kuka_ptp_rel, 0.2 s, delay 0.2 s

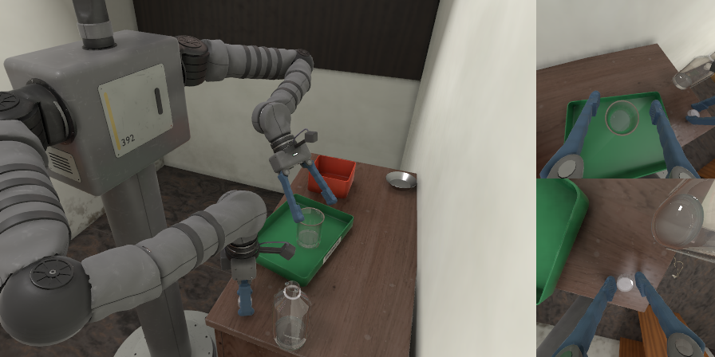R joints 78 31 -102 114 -135 93 -157, 414 -81 17, 0 0 -100, 58 -81 0, 38. L joints 72 62 -93 142 49 -77 -88, 470 162 134, 65 -27 -71, -38 -93 0, 98. Camera 718 -519 695, -41 73 -55, 87 49 0

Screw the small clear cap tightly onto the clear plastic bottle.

R: GRIP(0.0)
